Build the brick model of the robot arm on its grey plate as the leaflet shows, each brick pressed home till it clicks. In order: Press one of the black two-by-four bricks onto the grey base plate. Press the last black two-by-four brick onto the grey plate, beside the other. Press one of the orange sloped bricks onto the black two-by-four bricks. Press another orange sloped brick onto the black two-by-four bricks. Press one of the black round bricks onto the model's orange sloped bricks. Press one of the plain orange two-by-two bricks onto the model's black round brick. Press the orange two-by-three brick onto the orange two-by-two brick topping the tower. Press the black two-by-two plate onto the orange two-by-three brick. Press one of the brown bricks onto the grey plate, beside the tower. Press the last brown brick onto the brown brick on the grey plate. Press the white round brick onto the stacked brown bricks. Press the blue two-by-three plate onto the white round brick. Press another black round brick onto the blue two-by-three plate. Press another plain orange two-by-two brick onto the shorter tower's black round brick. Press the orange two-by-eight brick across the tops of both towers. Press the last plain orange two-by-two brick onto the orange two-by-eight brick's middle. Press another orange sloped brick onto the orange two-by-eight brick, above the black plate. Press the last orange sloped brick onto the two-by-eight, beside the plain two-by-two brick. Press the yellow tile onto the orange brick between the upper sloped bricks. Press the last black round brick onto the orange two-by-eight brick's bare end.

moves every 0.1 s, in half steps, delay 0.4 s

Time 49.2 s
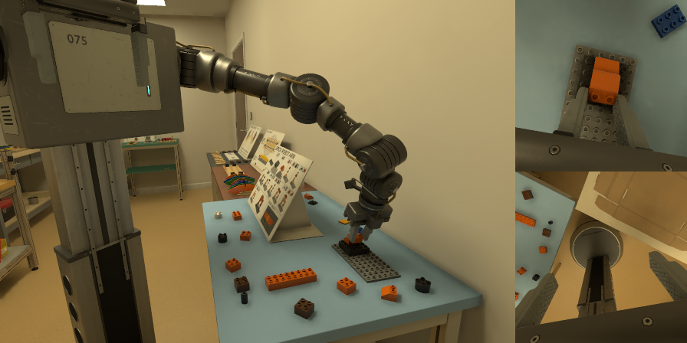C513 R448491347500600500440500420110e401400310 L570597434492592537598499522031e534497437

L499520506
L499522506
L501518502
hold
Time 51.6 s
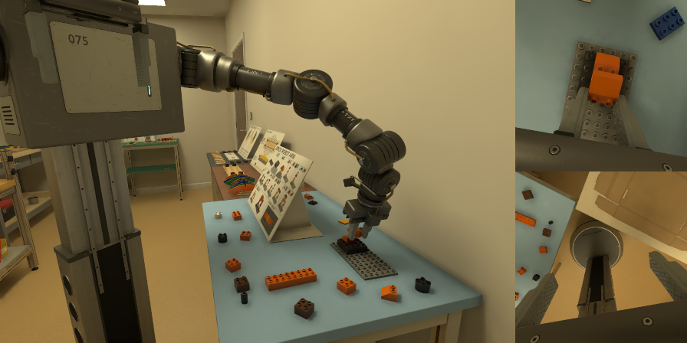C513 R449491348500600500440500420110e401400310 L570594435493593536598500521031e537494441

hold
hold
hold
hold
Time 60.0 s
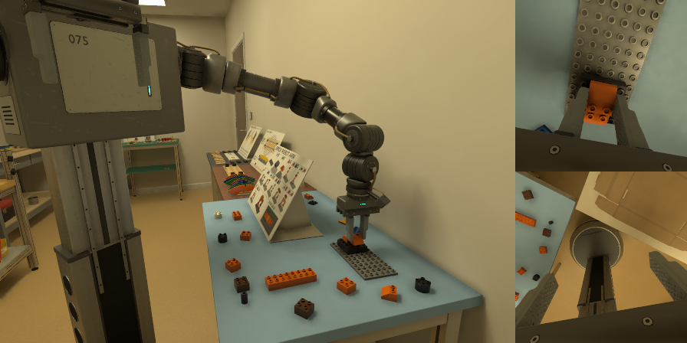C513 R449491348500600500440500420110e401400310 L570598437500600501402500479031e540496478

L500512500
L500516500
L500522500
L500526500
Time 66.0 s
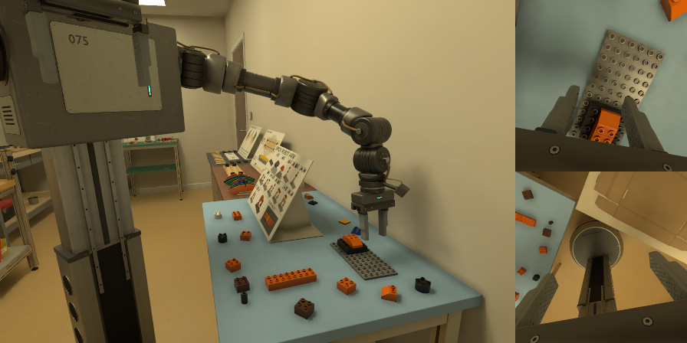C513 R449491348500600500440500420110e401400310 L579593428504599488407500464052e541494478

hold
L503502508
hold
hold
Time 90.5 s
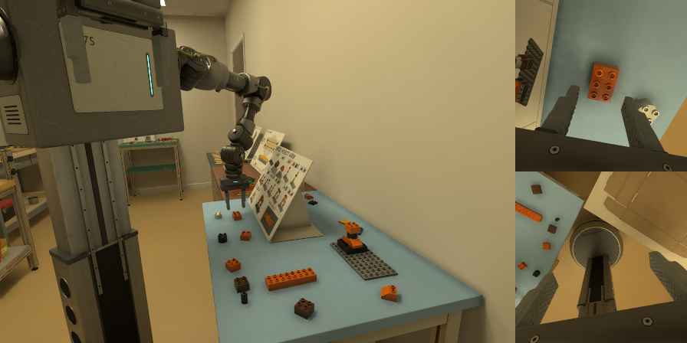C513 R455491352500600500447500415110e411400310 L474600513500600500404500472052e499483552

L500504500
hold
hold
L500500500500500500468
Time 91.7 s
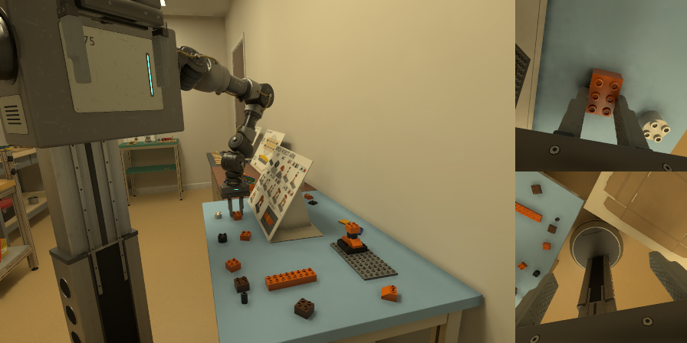C513 R455491352500600500447500415110e411400310 L474608513500600500404500472031e501489549

L502460496
L514444482
L531444464498500501500
L550460435
L565480415
L571492403
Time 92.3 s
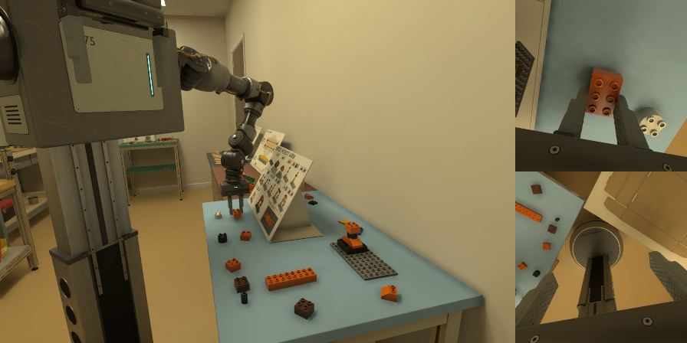C513 R455491352500600500447500415110e411400310 L474604512500600500404500472031e500486550

L572494397
L562490394503502500500
L553482391e583540392
L543468391502502499500e580524384
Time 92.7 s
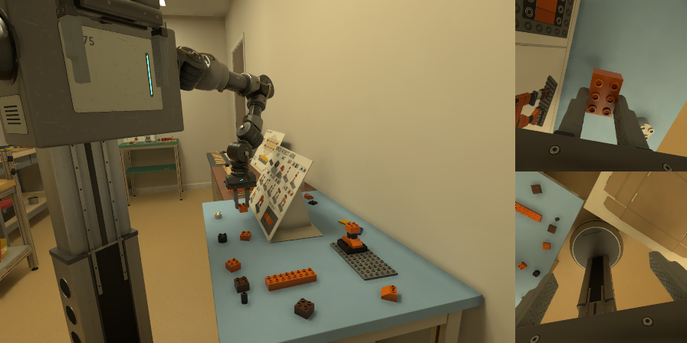C513 R455491352500600500447500415110e411400310 L483596501500600499404500472031e503484549

L538458392e574508384
L538448397502502499500e567492387
L542442404e561466393
L557438415500502500500e551438412
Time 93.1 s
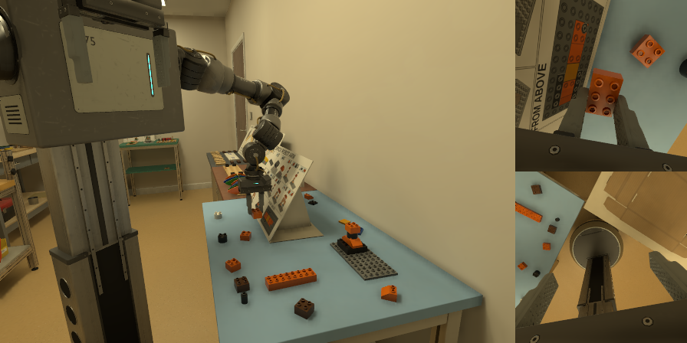C513 R455491352500600500447500415110e411400310 L496593480499600500404499473031e518494532

L573438431500502500500e536424437
L589444446500504500500e520434466
L600454458e511450487
L610462468e505462494
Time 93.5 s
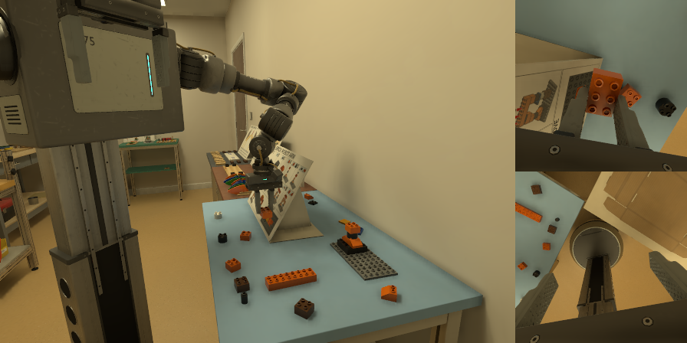C513 R455491352500600500447500415110e411400310 L504583460500600500403500474031e531492510

L615468475500502500500
L619474477
L618482480
L620494483499502498500
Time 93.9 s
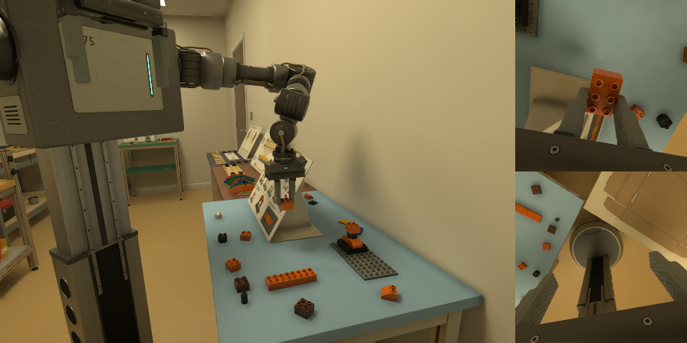C513 R455491352500600500447500415110e411400310 L521572448500600500403500476031e536479501

L618508487
L602528491500502497500e510506451
L580544495
L548546498
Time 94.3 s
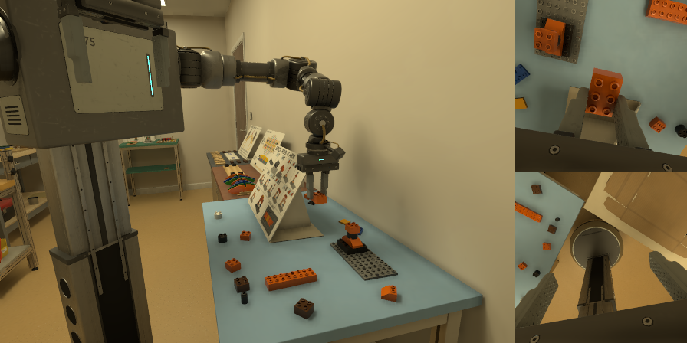C513 R455491352500600500447500415110e411400310 L545567443499600500403499477031e538474498

L520538501
L503522500
hold
L498502501
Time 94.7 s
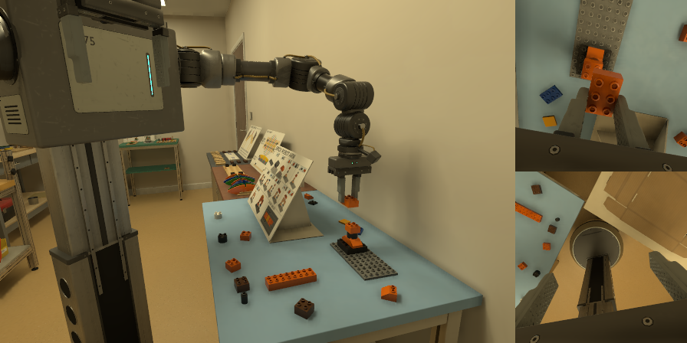C513 R455491352500600500447500415110e411400310 L566571441499600500402499478031e539475489

hold
hold
hold
hold
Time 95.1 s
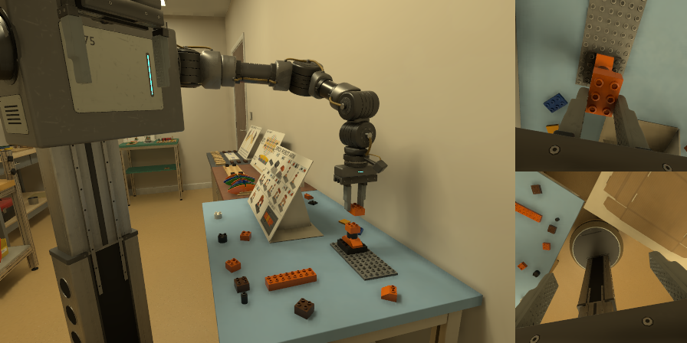C513 R455491352500600500447500415110e411400310 L568576441500600500402500478031e539479487

hold
L498514501
L497528500
L499538498
L502536499
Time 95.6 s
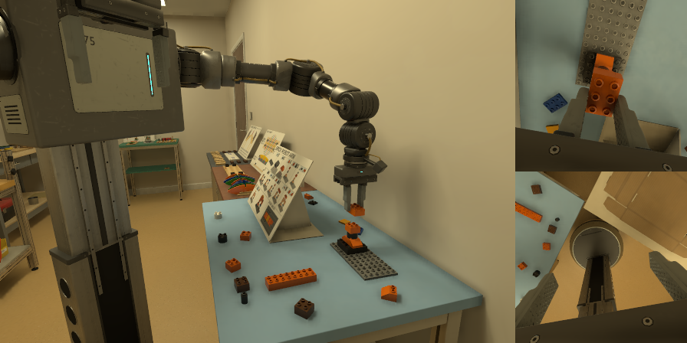C513 R455491352500600500447500415110e411400310 L568576441500600500402500478031e539479487

L500528500
L500518500
L498510501
L498508501
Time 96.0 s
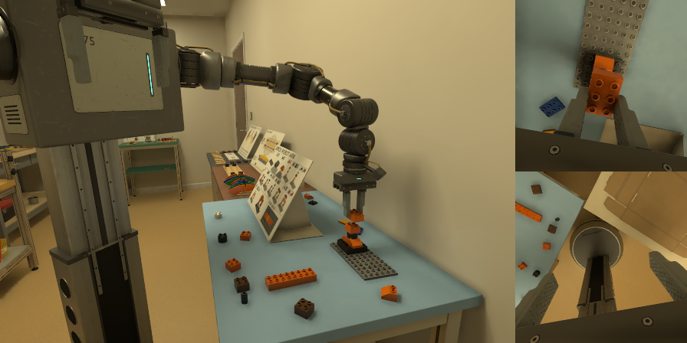C513 R455491352500600500447500415110e411400310 L568581441500600500402500478031e539482486

L500508500
L500510500
L500514500
L500518500
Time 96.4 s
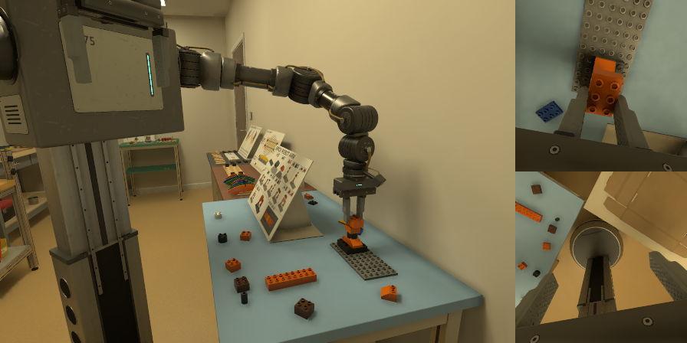C513 R455491352500600500447500415110e411400310 L568585441500600500402500478031e539484485

hold
hold
L500508500501500502500
L500504500
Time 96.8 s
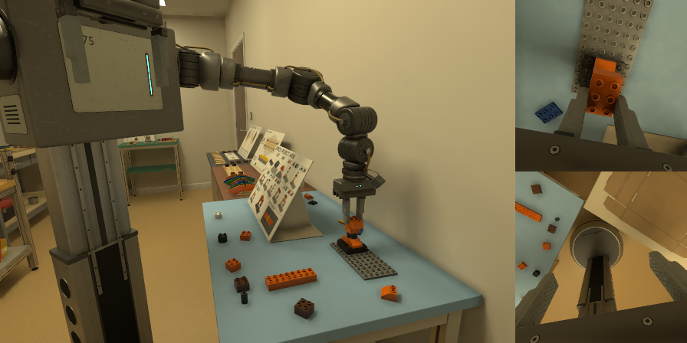C513 R455491352500600500447500415110e411400310 L568586441501600500402501478031e539485485

L500502500
L500500500
hold
hold
L500500500500500500513
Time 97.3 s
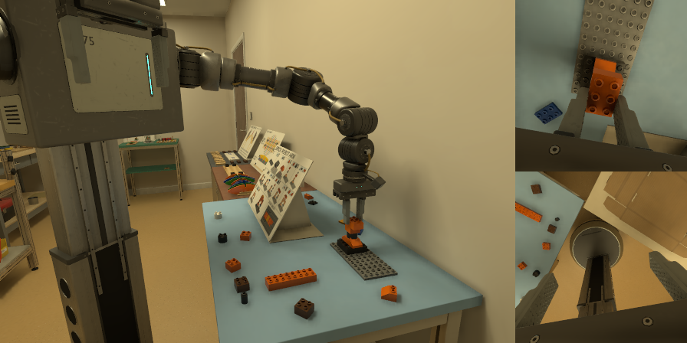C513 R455491352500600500447500415110e411400310 L568587441501600500402501478031e539485484

hold
hold
hold
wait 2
L499488498
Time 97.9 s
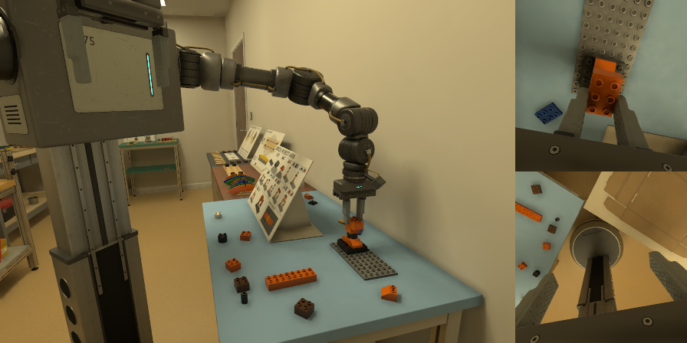C513 R455491352500600500447500415110e411400310 L568587441500600500402501478036e539485484

L499468498
L500458517
L500460549501496502500
L501480580501492502508
L503504601498488501500e483488580
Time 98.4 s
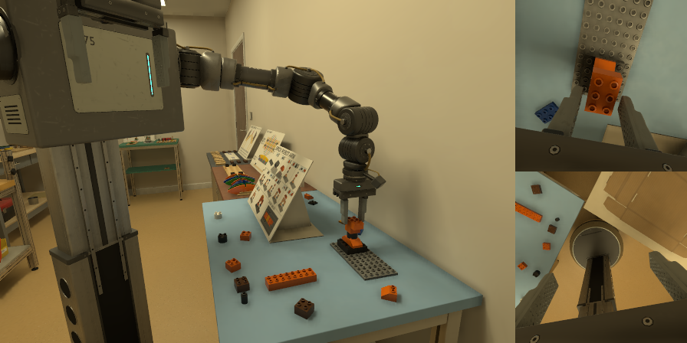C513 R455491352500600500447500415110e411400310 L568586441500600500402500478044e539485484

L502524616498486501500e480502583
L500528618500486500500e475506582
L497524617500484500500e471506580
L494520619500484500500
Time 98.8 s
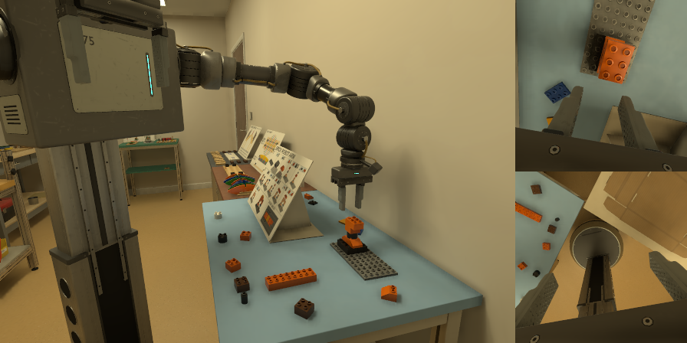C513 R455491352500600500447500415110e411400310 L568579452500600501403500475044e538481493

L490514620500482500500
L484508622500482500500
L481502619500482500500
L477500619500482500500
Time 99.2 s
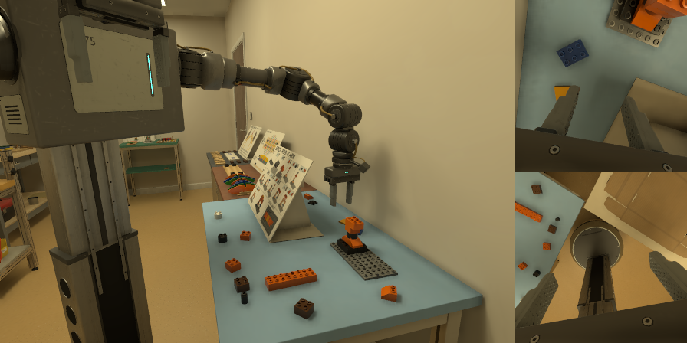C513 R455491352500600500447500415110e411400310 L568584473500600500406500466052e533481510

L478502618500482500500
L478508618500484500500
L483514618502486499500
L484520619502486499500
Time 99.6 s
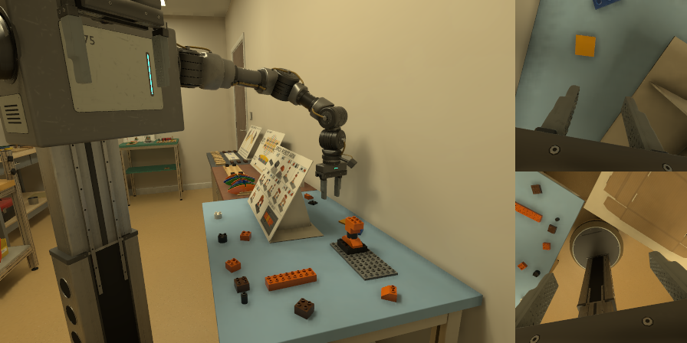C513 R455491352500600500447500415110e411400310 L565586500499600500412499453052e525480526

L485522614500488500500
L486524605500490500500
L491522587
L494516561
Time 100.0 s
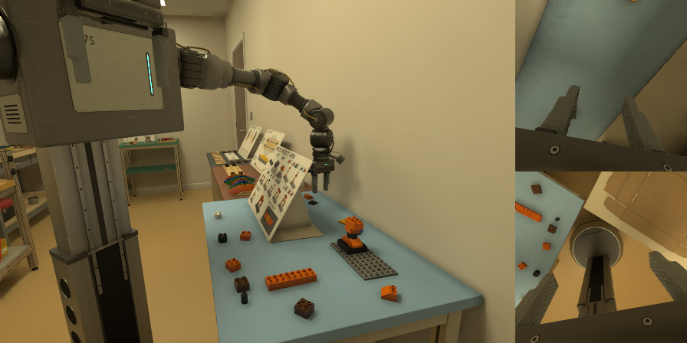C513 R455491352500600500447500415110e411400310 L561588524500600500417500444052e516480537

L497510537
L498506518
L500504510
L501502504500498500500
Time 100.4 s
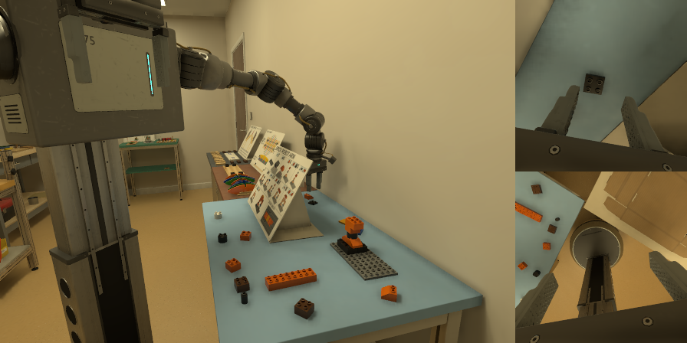C513 R455491352500600500447500415110e411400310 L558593544499600500421500439052e512481541

L498500501
hold
hold
L499522498
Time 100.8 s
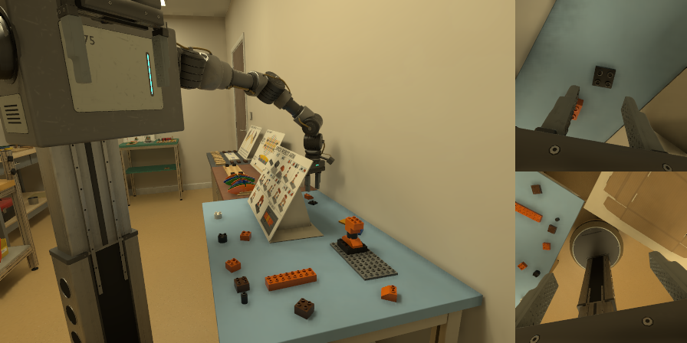C513 R455491352500600500447500415110e411400310 L558594548500600500421500439052e512482541

L498546497500498500500
L498562494500496500500e521536471
L499560496
L499546496
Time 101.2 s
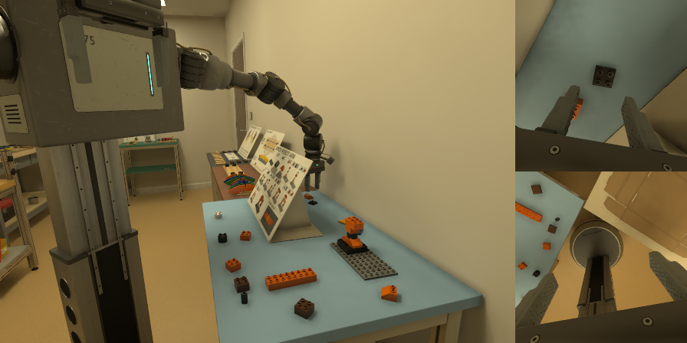C513 R455491352500600500447500415110e411400310 L558594548500600500421500439052e512482542

L497530500
L499516498
L500508500
hold
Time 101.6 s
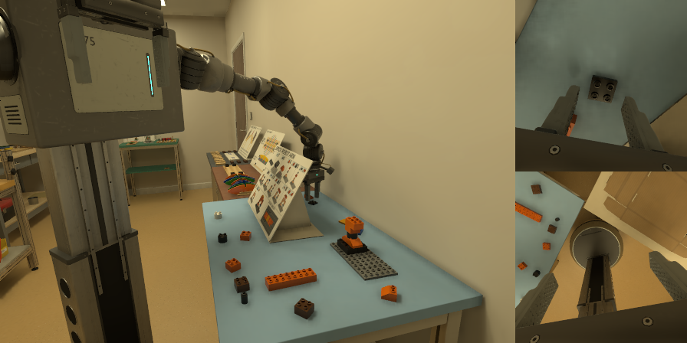C513 R455491352500600500447500415110e411400310 L558605547499600500422499437052e515489536

hold
hold
L500500500500500500468
hold
